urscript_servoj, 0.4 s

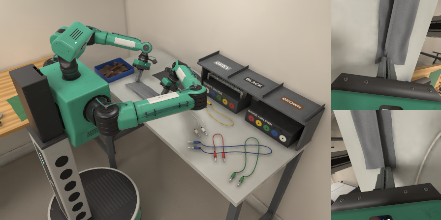R joints 91 23 -101 84 123 -87 -28, 542 -41 864, -50 17 -85, 86 -4 -51, 2. L joints 93 40 -103 88 120 -94 -43, 549 208 866, -50 -13 -85, -86 3 50, 2. Torso joints 543. Base. Camera -333 -1076 1891, 51 58 -64, 75 -66 0
servoj([1.5922, 0.3969, -1.7549, 1.4655, 2.1544, -1.5114, -0.4822]) # right
rq_move(251) # right
servoj([1.6302, 0.6921, -1.8048, 1.5369, 2.1015, -1.6396, -0.7584]) # left
rq_move(251) # left
set_torso([0.543])
set_base([0.000, 0.000, 0.0000])

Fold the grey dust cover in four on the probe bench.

servoj([1.5915, 0.3947, -1.7530, 1.4545, 2.1554, -1.5185, -0.4883]) # right
rq_move(200) # right
servoj([1.6275, 0.6826, -1.8014, 1.5121, 2.1020, -1.6494, -0.7706]) # left
rq_move(200) # left
set_base([0.000, 0.000, 0.0002])
